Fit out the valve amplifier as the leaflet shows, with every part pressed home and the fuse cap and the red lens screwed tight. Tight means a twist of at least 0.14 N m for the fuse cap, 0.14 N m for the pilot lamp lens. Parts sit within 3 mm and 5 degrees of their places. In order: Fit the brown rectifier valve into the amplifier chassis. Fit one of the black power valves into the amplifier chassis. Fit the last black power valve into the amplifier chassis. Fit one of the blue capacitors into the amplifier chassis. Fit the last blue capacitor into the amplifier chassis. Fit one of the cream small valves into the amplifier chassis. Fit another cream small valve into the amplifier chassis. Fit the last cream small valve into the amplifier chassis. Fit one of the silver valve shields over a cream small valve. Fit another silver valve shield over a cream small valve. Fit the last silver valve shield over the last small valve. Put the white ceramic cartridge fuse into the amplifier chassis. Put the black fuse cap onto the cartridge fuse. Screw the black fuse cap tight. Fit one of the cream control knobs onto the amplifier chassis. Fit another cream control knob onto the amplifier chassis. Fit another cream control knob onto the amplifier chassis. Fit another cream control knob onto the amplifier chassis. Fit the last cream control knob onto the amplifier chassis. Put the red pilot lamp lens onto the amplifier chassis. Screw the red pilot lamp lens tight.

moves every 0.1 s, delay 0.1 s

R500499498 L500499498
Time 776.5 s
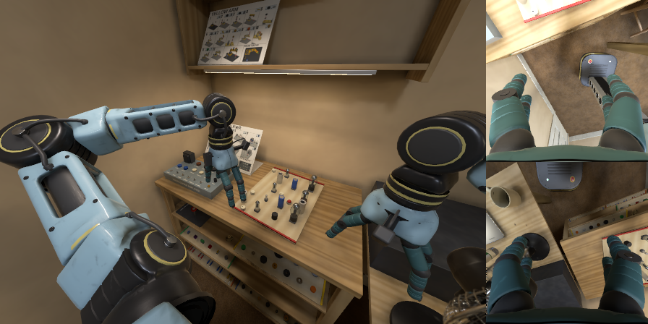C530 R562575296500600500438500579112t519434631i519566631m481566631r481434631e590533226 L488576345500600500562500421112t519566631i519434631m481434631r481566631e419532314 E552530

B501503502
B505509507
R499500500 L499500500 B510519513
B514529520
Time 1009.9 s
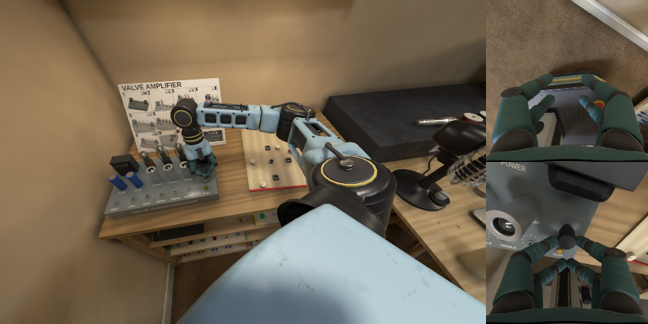C550 R468620338511598482586500551024t519480631i519520631m481507627r481493627e539571344 L449746174507599493440510579040t519528631i519472631m481472631r481527631e440616170 E453550

R506500505501433500500t500494500i500506500m500511502r500490502e488494501
R505499507501425500500t500494500m500513503r500488503e490493501
R503499508500423500500t500498500i500502500m500512503r500488503e492493501
R502499508500423500500t500501500m500509503r500491503e497491502
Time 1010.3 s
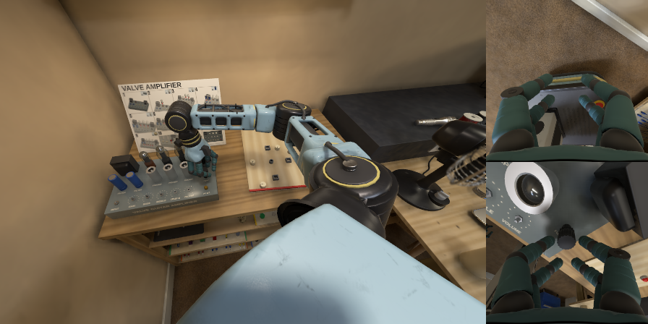C550 R470620341520598495524500597035t519474631i519525631m481518629r481482629e535569345 L449747174507599493440510579040t519528631i519472631m481472631r481527631e440616171 E453550

R500500508500423499500i500499500
R498499508501422500500
R496499507500422500500m500502500r500498500
R495499506500426500500
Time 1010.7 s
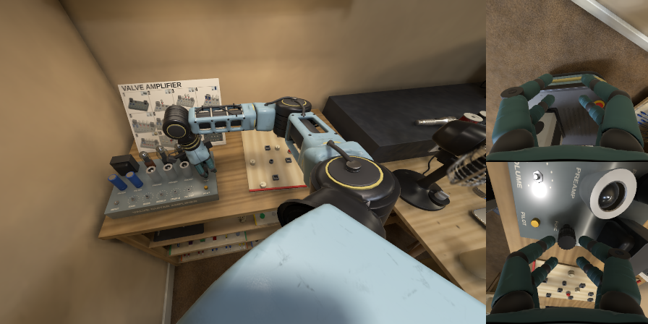C550 R469620344516598513440499580032t519476631i519525631m481523631r481477631e537567345 L449747174507599493440510579040t519528631i519472631m481472631r481527631e440616170 E453550

R497500503500447499500
hold
R500499500
R500499500500497500500
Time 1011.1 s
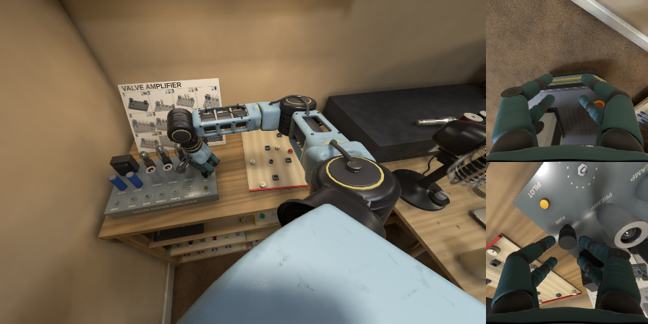C550 R468620345509598519410500544032t519476631i519524631m481524631r481476631e539566346 L449747174507599493440510579040t519528631i519472631m481472631r481527631e440616170 E453550

hold
hold
hold
Rt500506500i500495500m500495500r500505500
R501500499500501500500
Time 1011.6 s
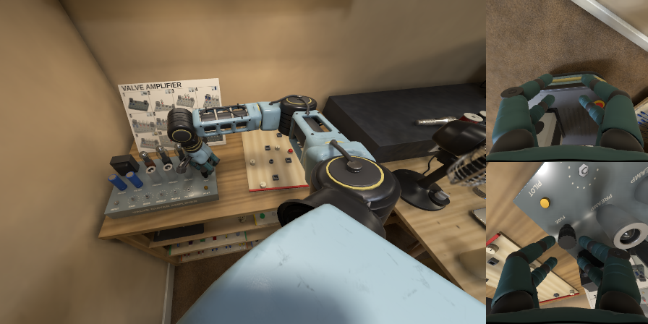C550 R468620345509598519410500544031t519477631i519524631m481523631r481477631e539566346 L449747174507599493440510579040t519528631i519472631m481472631r481527631e440616170 E453550

Rt500506500i500495500
Rt500501500i500495500m500495500r500505500
R501500500500501500500i500499499m500496500r500505500
R501500499500505500500t500507498i500491497m500493498r500508498
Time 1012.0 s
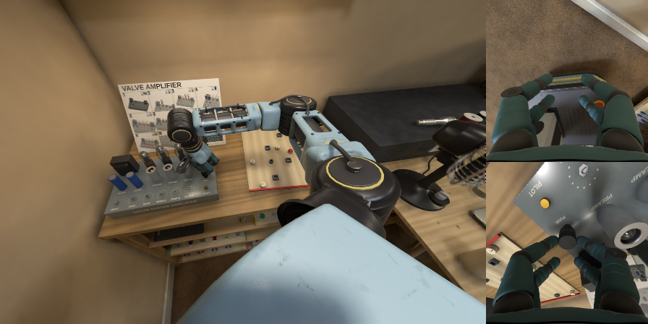C550 R468620345509598519410500544024t519480632i519521632m481517631r481483631e539566346 L449747174507599493440510579040t519528631i519472631m481472631r481527631e440616170 E453550

R503500498500525500500t499514495i500482493m500485494r500515494e495500500
R505500495500549500500t499518492i500475489m500479490r500520490
R506499494500567500500t500517493
R505499492501574500500t500518493i500474489
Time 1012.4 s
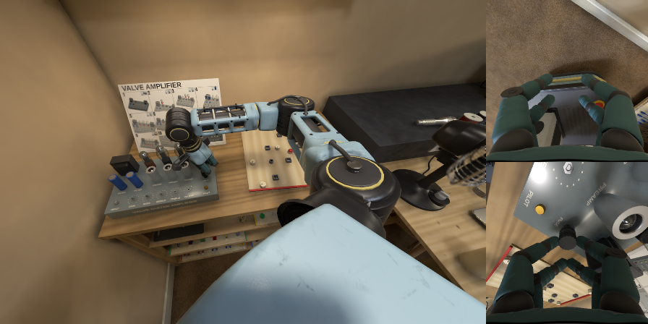C550 R469620344516598513437500578021t518483631i519520631m481506626r481494626e536567345 L449746174507599493440510579040t519528631i519472631m481472631r481527631e440616170 E453550

R504499492501577500500m500489495e493507498
R502499491501577500500e498504499
R500499491500578500500
R499499492500577500500
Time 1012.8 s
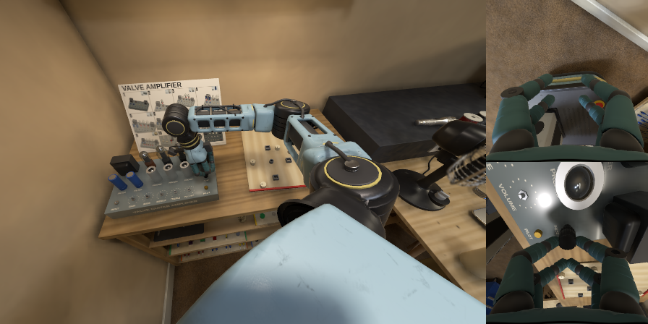C550 R470620341521598496520499598021t518483631i519519631m481506627r481494626e535569345 L449747174507599493440510579040t519528631i519472631m481472631r481527631e440616170 E453550

R497499493500578500500
R496499494500574500500
R497499496500553500500
R499499498500529501500
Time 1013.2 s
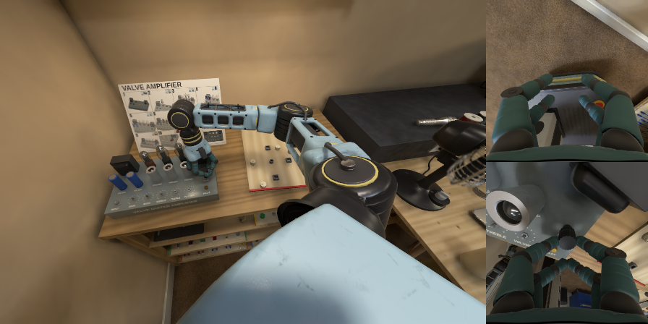C550 R468620338512598482585499553021t518482631i519519631m481506627r481494626e538571344 L449746174507599493440510579040t519528631i519472631m481472631r481527631e440616170 E453550

R501499499
hold
R502499499500501500500
hold
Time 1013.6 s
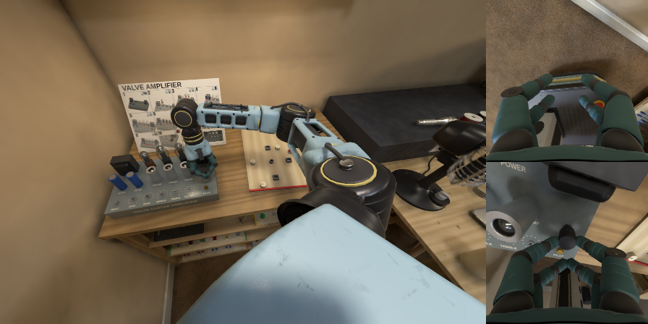C550 R468620338509598481590500544021t518482631i519519631m481506627r481494626e539572344 L449746174507599493440510579040t519528631i519472631m481472631r481527631e440616170 E453550

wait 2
R502499499500499500500t500509497i499487496m500495498r500505498
R503499500500495500500t500501500i500501500m500499500r500499500
R504499501500474500500t500498500i500502500m500502500r500498500
R506499503501450500500t500496500i500504500m500504500r500496500e491494501
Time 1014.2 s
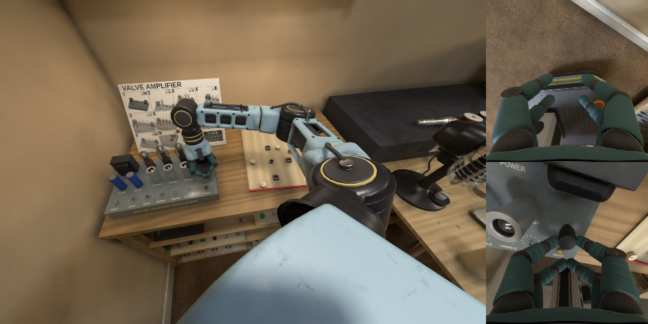C550 R468620338510598481589500546023t518480632i519520631m481506627r481493627e539572344 L449746174507599493440510579040t519528631i519472631m481472631r481527631e440616170 E453550

R506500505501432500500t500495499i500506499m500511501r500491501e489494501
R506499507500425500500t500495500i500506500m500513503r500488503e490491502
R504500508500423500500t500498500i500501500m500512503r500488503
R502499508500423500500m500509503r500491503
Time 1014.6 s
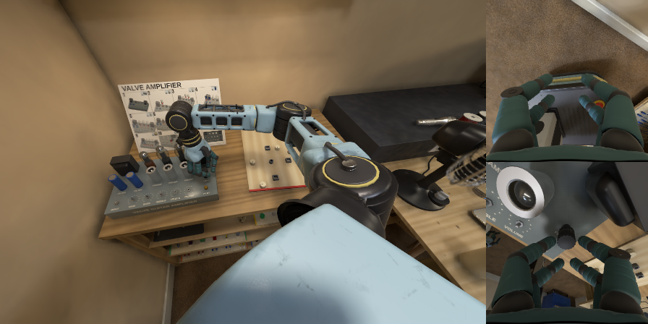C550 R470620341520598493534500594034t518475631i519525631m481516629r481484629e535569345 L449747174507599493440510579040t519528631i519472631m481472631r481527631e440616170 E453550

R500499508500423500500t500501500r500494502
R498499508500423500500
R496499507500422500500m500502500e507491502
R495499506501426499500e510491502
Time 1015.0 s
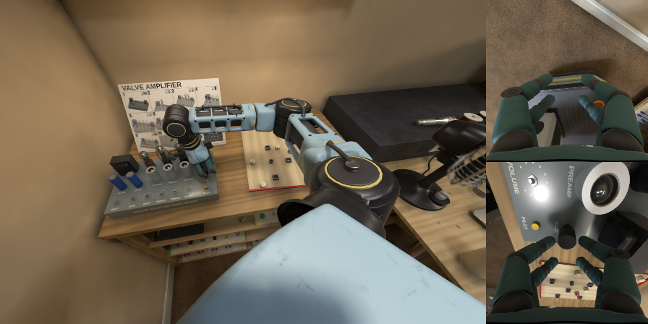C550 R470620344518598511449500586032t518476631i519524631m481523631r481477631e537567345 L449746174507599493440510579040t519528631i519472631m481472631r481527631e440616170 E453550

R496499503501447500500r500499500
R498499501500471500500
hold
hold
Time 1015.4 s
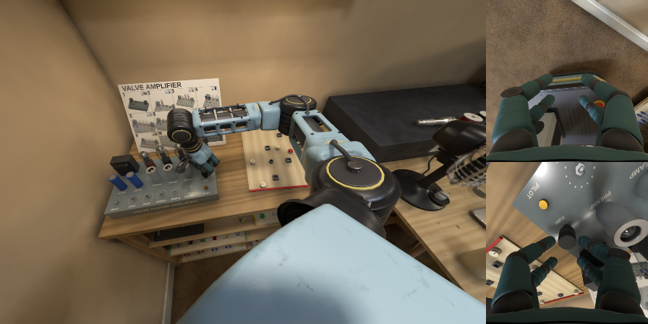C550 R468620345509598519411499545032t518476631i519524631m481524631r481476631e539566346 L449747174507599493440510579040t519528631i519472631m481472631r481527631e440616171 E453550

hold
hold
R501500499t500505500i500496500m500496500r500505500
hold
Rt500505500i500496500m500496500r500505500
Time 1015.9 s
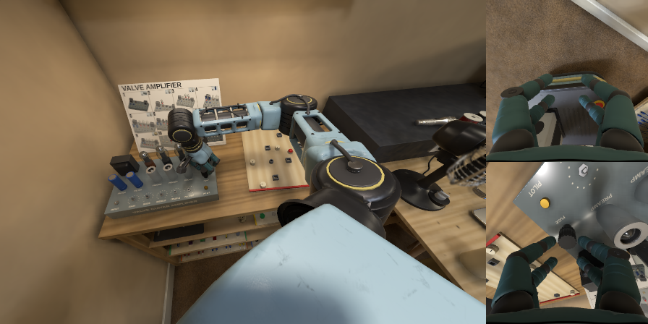C550 R468620345509598519410500544026t518479631i519522631m481521631r481479631e539566346 L449747174507599493440510579040t519528631i519472631m481472631r481527631e440616171 E453550

Rt500505500i500499500m500496500r500505500
R501500500500501500500t500501500i500501500m500496500r500505500
R501500499500505500500m500496500
R503500498500526500500t500506498i500490498m500493498r500507498
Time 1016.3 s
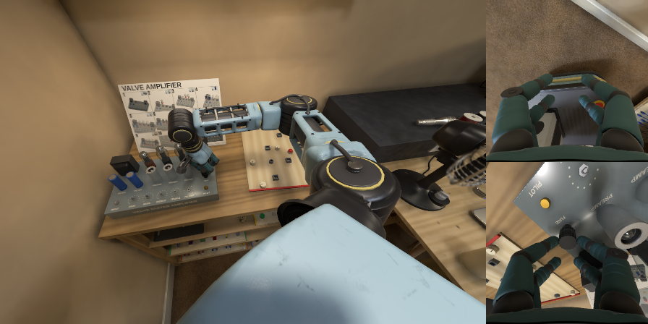C550 R468620345509598519411500546025t518481632i519522631m481517631r481484631e539566346 L449747174507599493440510579040t519528631i519472631m481472631r481527631e440616171 E453550

R505500496500549500500t500513495i500481494m500485494r500515494
R505500494500567500500t500518493i500474490m500479490r500521490
R505499492500574500500i500476490m500483492r500517491e489507498
R503499491500576500500t500518493i500475490e494504499
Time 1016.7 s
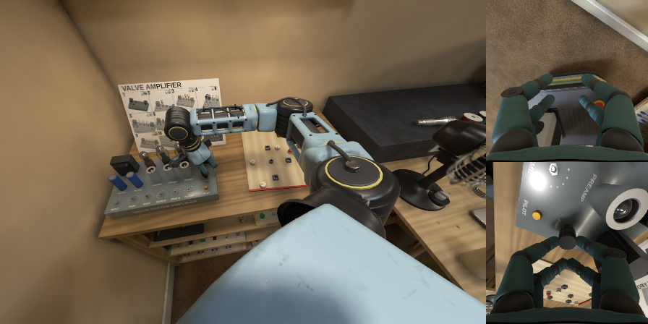C550 R470620344518598509455500590021t518482631i519519631m481506627r481495627e536568345 L449747174507599493440510579040t519528631i519472631m481472631r481527631e440616171 E453550

R502499491500577500500
R500499491500578500500
R498499491500578500500
R496499493500578500500
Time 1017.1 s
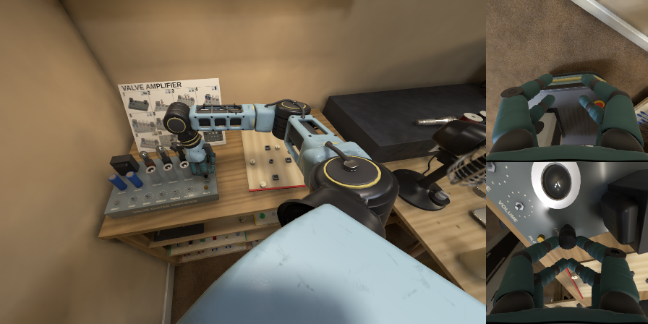C550 R470620340519598492541500591021t518482631i519519631m481506627r481495627e536570345 L449746174507599493440510579040t519528631i519472631m481472631r481527631e440616170 E453550

R496499494500573500500
R497499496500553500500
R499499498500529500500
hold
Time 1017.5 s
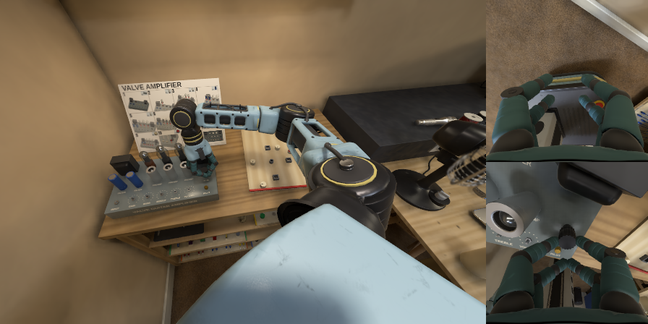C550 R468620338510598481588500547021t518482631i519519631m481506627r481495627e539572344 L449746174507599493440510579040t519528631i519472631m481472631r481527631e440616170 E453550

R501499500500503500500
hold
hold
Rt500509497i500487495m500494497r500506497
R502499500500495500500t500499500i500499500m500501500r500501500
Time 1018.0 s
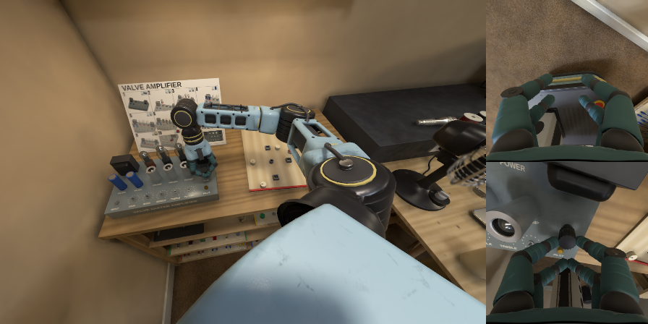C550 R468620338510598481590500544021t518482631i519519631m481506627r481495627e539572344 L449746174507599493440510579040t519528631i519472631m481472631r481527631e440616170 E453550

R504499502501474500500t500498500i500502500m500502500r500498500e495495501
R506500503501451500500t500496500i500504500m500504500r500496500e491494501
R506500505500433500500t500495500i500507500m500509502r500489502e489494501
R506500506500425500500t500495500i500505500m500512503r500487503e490494501
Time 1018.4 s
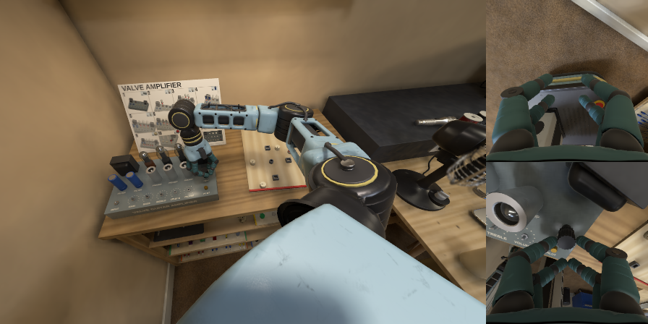C550 R469621339517598487563499578029t518477631i519523631m481510627r481491627e537571344 L449747174507599493440510579040t519528631i519472631m481472631r481527631e440616171 E453550

R503499508500423500500t500498500i500502500m500512503r500487503e494492502
R502499508500423500500i500499500m500509502r500491502
R500499508500423500500t500501500r500494502
R498499508500422500500m500503501r500496501
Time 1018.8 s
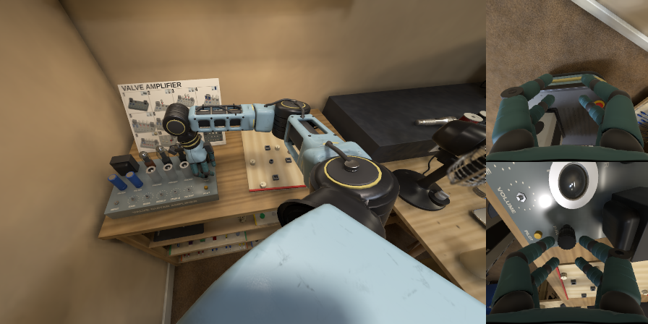C550 R470620343520598504480500598033t518475631i519525631m481522630r481478631e535568345 L449746174507599493440510579040t519528631i519472631m481472631r481527631e440616170 E453550

R496499507500422500500m500502501
R495499506501426499500
R496499504501447499500e507494501
Re505495501
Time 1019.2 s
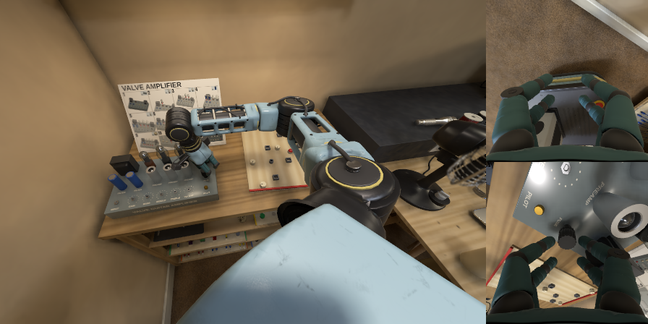C550 R468620345511598518415500552032t518476631i519524631m481524631r481476631e538567345 L449746174507599493440510579040t519528631i519472631m481472631r481527631e440616170 E453550

R500500500500490500500
hold
hold
R501499499500500500500
Rt500506500i500494500m500495500r500505500
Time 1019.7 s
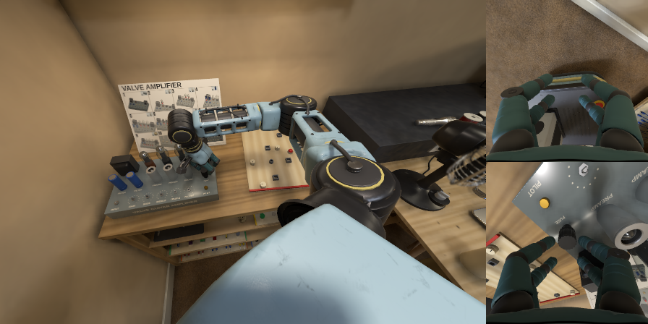C550 R468621345509598519410500544032t518476631i519524631m481524631r481476631e539566346 L449747174507599493440510579040t519528631i519472631m481472631r481527631e440616171 E453550

hold
Rt500506500m500495500r500505500
R501500500500501500500t500505500i500499500m500495500r500505500
Rt500503499i500495498m500496499r500504499
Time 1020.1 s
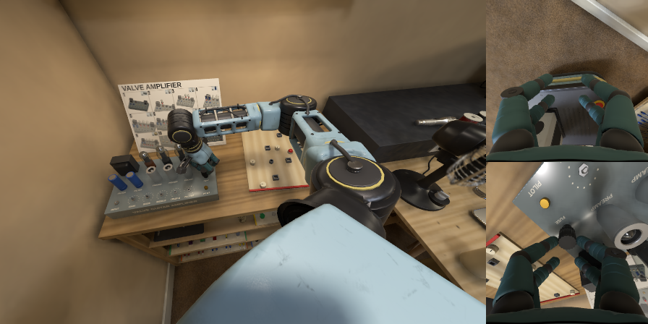C550 R468620345509598519410500544024t518481632i519521632m481519631r481481631e539566346 L449747174507599493440510579040t519528631i519472631m481472631r481527631e440616171 E453550

Rt500509497i500485495m500488496r500512496
R502500498500514500500t500514494i500476490m500481491r500519491
R504500497500537500500t500516493i500473488m500480490r500520490
R505499494500559500500t500518493i500473488m500485493r500515493
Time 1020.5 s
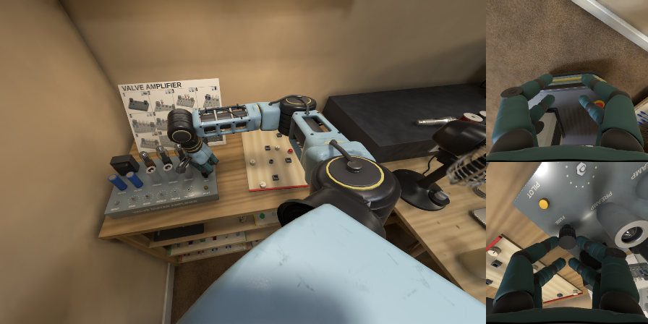C550 R468621345512598518418500557021t518482631i519519631m481506626r481494626e538567345 L449747174507599493440510579040t519528631i519472631m481472631r481527631e440616171 E453550

R505499493500571501500m500489495r500511495e489507498
R504499491500576500500e491507498
R503499491500577500500e496504499
R501499491500578500500
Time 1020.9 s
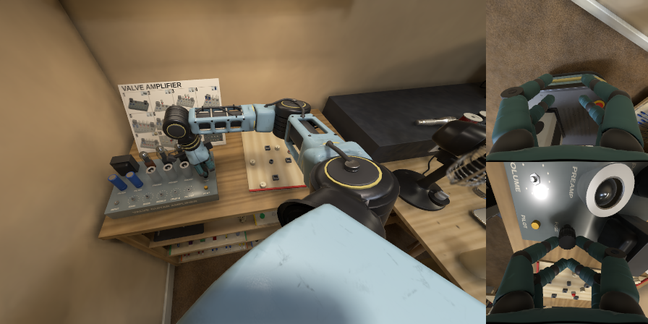C550 R470621342521598503487500599021t518482631i519519631m481506627r481494627e535569345 L449747174507599493440510579040t519528631i519472631m481472631r481527631e440616171 E453550

R499499491500578500500
R497499492500578500500
R496499493500577500500
R496499495500564500500
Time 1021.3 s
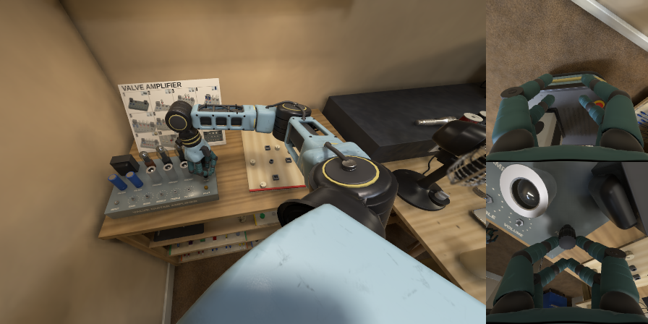C550 R469620339515598485568500573021t518482631i519519631m481506627r481494627e537571344 L449746174507599493440510579040t519528631i519472631m481472631r481527631e440616170 E453550

R498499497500541500500
hold
hold
hold
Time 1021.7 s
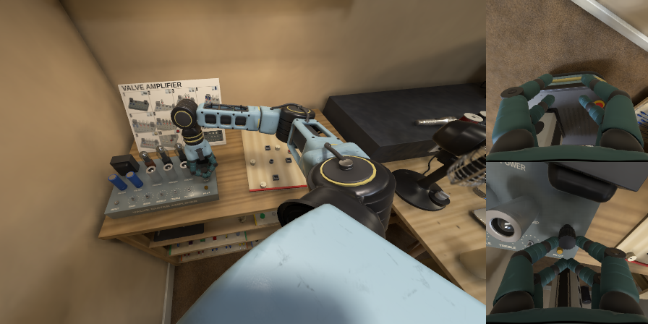C550 R468620338510598481590500544021t518482631i519519631m481506627r481494627e539572344 L449746174507599493440510579040t519528631i519472631m481472631r481527631e440616170 E453550

hold
Rt501513495i500480492m500492496r500508496
R502499500501495500500t500505499i500493498m500497499r500503499
R504499501501474500500t500499500i500501500m500501500r500499500
R506499503501450500500t500497500i500503500m500503500r500497500e490495501
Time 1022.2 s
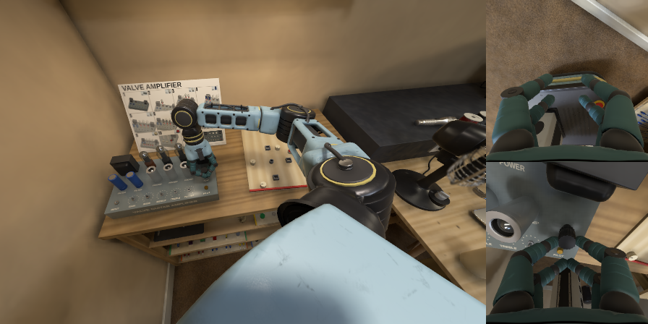C550 R468620338510598481589500546022t518481631i519519631m481506627r481494627e539572344 L449746174507599493440510579040t519528631i519472631m481472631r481527631e440616170 E453550

R506500505500433500500t500496500i500505500m500505500r500495500e488491502
R506500507500425500500t500495499i500507499m500512502r500488502
R504499508500423500500i500503500m500513503r500487503
R502499508500422500500t500499500m500511503r500488503
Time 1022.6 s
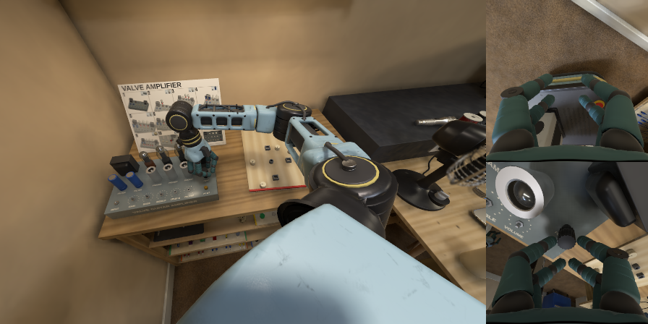C550 R470621341519598493535500594032t518476631i519525631m481513628r481487628e536570345 L449747174507599493440510579040t519528631i519472631m481472631r481527631e440616170 E453550

R500499508501422499500i500499500m500508502
R498499508501423500500
R496499507501423500500m500503501r500497501e508492502
R495500506500427500500e510491502
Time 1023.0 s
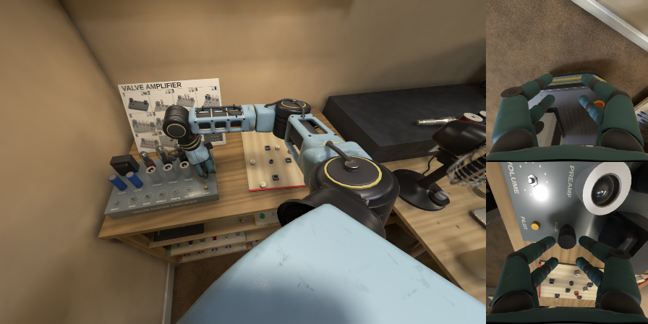C550 R470620344517598511449499586033t518476631i519525631m481523630r481478630e537568345 L449747174507599493440510579040t519528631i519472631m481472631r481527631e440616171 E453550

R496500504500447499500
R498500501500471499500
R500499500500489500500
hold
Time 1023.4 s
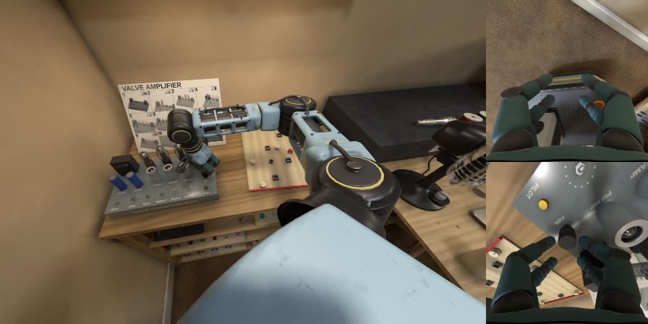C550 R468621345509598519411500545033t518476631i519525631m481524631r481476631e539566346 L449747174507599493440510579040t519528631i519472631m481472631r481527631e440616171 E453550

hold
hold
Rt500506500i500495500m500495500r500505500
hold
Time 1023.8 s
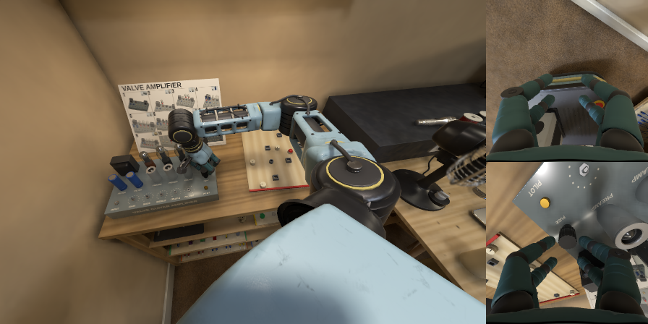C550 R468621346509598519410499544031t518477631i519524631m481523631r481477631e539566346 L449747174507599493440510579040t519528631i519472631m481472631r481527631e440616171 E453550

R500500499500501500500t500506500m500495500
Rt500505500i500499500m500495500r500505500
Rt500501499i500501500m500495500r500505500
R501499499500505500500t500508497i500489497m500490497r500510497
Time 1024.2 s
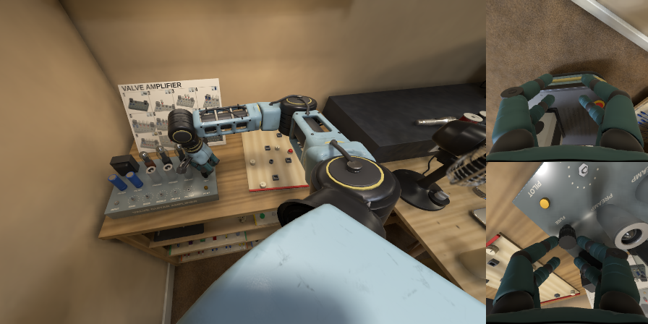C550 R468621345509598519410500545024t518481632i519522631m481517631r481483631e539566346 L449747174507599493440510579040t519528631i519472631m481472631r481527631e440616171 E453550

R503500498500523500500t500515493i500477491m500481491r500519491
R504499496500544500500t500521491i500469485m500474486r500526486
R505499494500560500500m500480489r500520489
R505499493500567500500t500521491i500470485e491504499
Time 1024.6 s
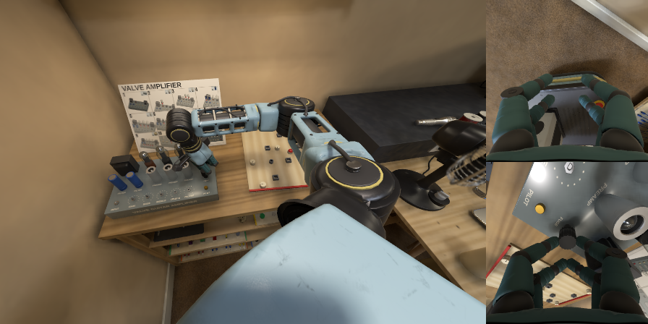C550 R469621344516598514434500575020t518483630i519519630m481505626r481495626e537568345 L449747174507599493440510579040t519528631i519472631m481472631r481527631e440616171 E453550

R504499492500569500500
R502499492500566500500
R501499494500548500500
R501499497500527500500
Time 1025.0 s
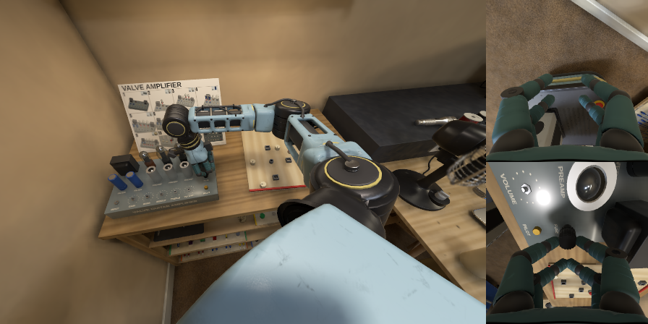C550 R470621342521598500501500600020t518483630i519519630m481505626r481495626e535569345 L449746174507599493440510579040t519528631i519472631m481472631r481527631e440616170 E453550

hold
hold
hold
hold
R500499498500522500500
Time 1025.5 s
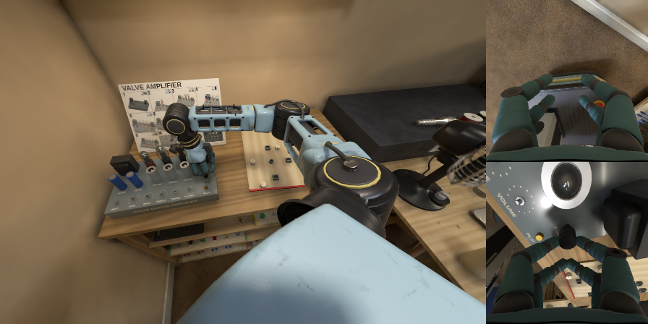C550 R470621341521598498510500599020t518483630i519519630m481505626r481495626e535569345 L449746174507599493440510579040t519528631i519472631m481472631r481527631e440616170 E453550

R499499495500543500500
R498499494500561500500
R498499494500563500500
R498499496500547500500
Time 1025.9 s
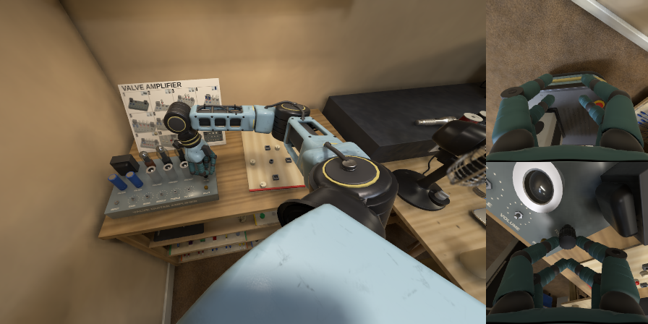C550 R469621340518598489553500585020t518483630i519519630m481505626r481495626e536571344 L449746174507599493440510579040t519528631i519472631m481472631r481527631e440616170 E453550

R500499498500526500500
hold
hold
hold
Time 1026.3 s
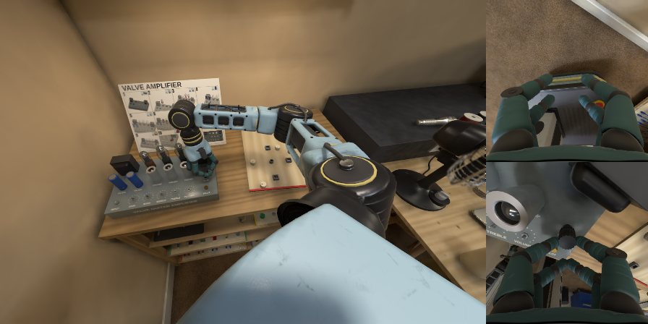C550 R469621339514598483577500564020t517482631i519519630m481505626r481495626e538572344 L449746174507599493440510579040t519528631i519472631m481472631r481527631e440616170 E453550

hold
Rt501511496i500484494m500492496r500508496
R502499500501501500500t500501500i500501500m500499500r500499500
Rt500498500i500502500m500502500r500498500
Rt500496500i500504500m500504500r500496500
Rt500494499i500507500m500512501r500490501
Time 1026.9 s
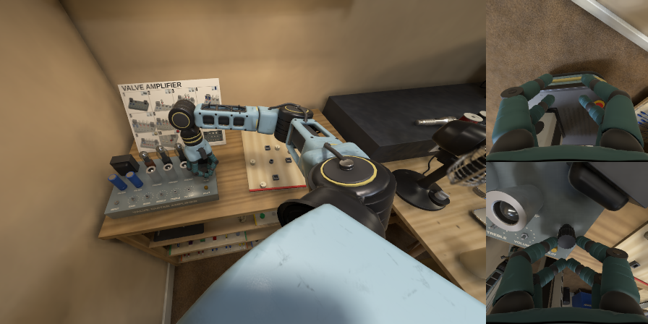C550 R469620339514598484577499563026t517479631i519521630m481507627r481492627e538572344 L449746174507599493440510579040t519528631i519472631m481472631r481527631e440616170 E453550

Rt501494499m500514503r500487503
Rt501496500i500503501m500514504r500487504
Rt501499500m500510503r500490503
Rr500493502
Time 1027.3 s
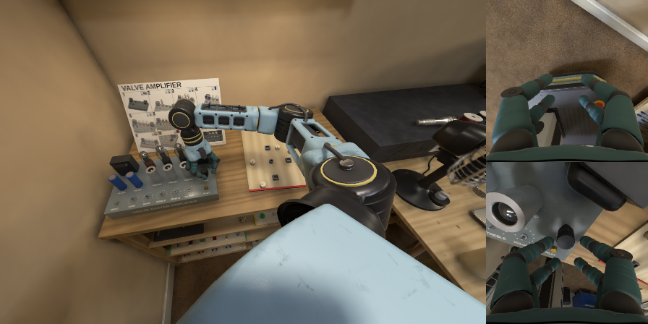C550 R469620339514598484577499563036t518473631i519526631m481522630r481479630e538572344 L449746174507599493440510579040t519528631i519472631m481472631r481527631e440616170 E453550

hold
Rm500502501
hold
R500499499
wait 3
R502493500500499500500
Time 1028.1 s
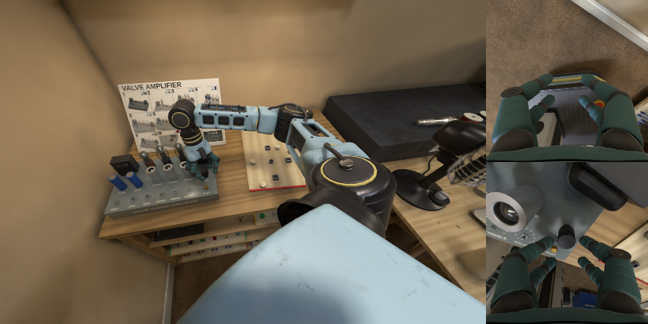C550 R469620339514598484577499563036t518474631i519526631m481525631r481475631e538572344 L449746174507599493440510579040t519528631i519472631m481472631r481527631e440616170 E453550

R504487501500498501500e503492502
R512484507500494502500
R522486513499488503500
R536489523499481504500
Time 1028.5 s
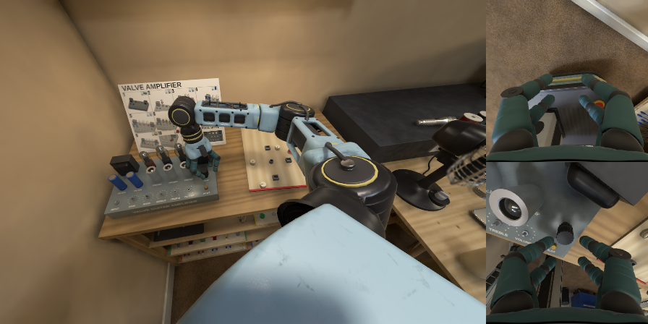C550 R471617340513598485575500566036t518474631i519526631m481525631r481475631e541569345 L449747174507599493440510579040t519528631i519472631m481472631r481527631e440616171 E453550

R547492531499474506500
R557495538500468507500
R563497542500464507500
R567500544501462507500
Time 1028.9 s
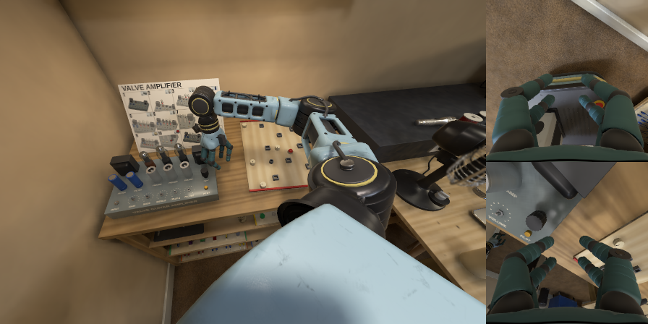C550 R486615351510599487552506585036t518474631i519526631m481525631r481475631e558565343 L449747174507599493440510579040t519528631i519472631m481472631r481527631e440616171 E453550

R567501545501462507500
R567504544501462506500
R567505544502462505500
R566507544502461505500
